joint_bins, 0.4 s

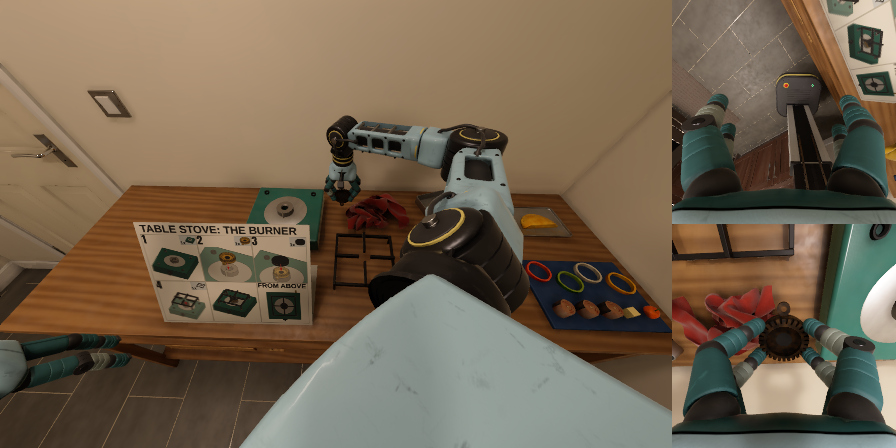R joints 40 82 -49 89 -99 80 152, 429 -520 158, 1 -5 -100, 83 55 -1, 38, tips 19 -27 130, 19 27 131, -19 28 131, -19 -28 131. L joints 72 42 -56 121 -91 115 -15, 386 142 318, 0 0 -100, 0 -100 0, 112, tips 19 66 131, 19 -66 131, -19 -66 131, -19 66 131. Torso joints 816. Base. Head -52 50. Camera 101 -63 671, 39 -51 -77, -79 -62 0

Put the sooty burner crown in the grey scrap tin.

109 171 110 139 152 88 111 52 128 128 128 128 128 128 128 128 128 128 128 128 128 128 128 128 128 128 128 255 128 128 128 128 128 128 128 128 128 128 128 128 128 128 128 128 128 128
